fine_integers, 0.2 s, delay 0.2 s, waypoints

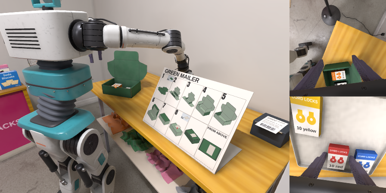R 594 -522 806, 25 -23 -94, 69 72 0, 72. L 524 174 1005, 0 0 -100, 100 0 0, 90. Base. Camera -468 -657 1264, 83 37 -42, 39 -92 -3
59419,-52174,80575,10532,26084,-1796,7176,52375,17389,100512,-22182,-22200,16,9014,0,0,0

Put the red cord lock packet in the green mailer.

59438,-52153,80505,10519,26079,-1798,4476,52350,17416,100550,-22075,-22248,25,9014,12,0,4
